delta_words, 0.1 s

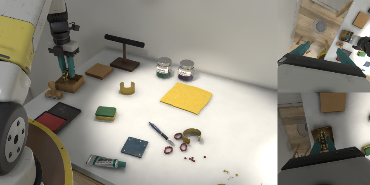R -295 577 940, 1 100 1, 94 0 -34, 25. L -488 379 953, 0 100 0, 95 0 -32, 110. Camera 1402, 0 58 81, 100 0 0

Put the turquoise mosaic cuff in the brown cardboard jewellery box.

R down 8 close 5 L right 0
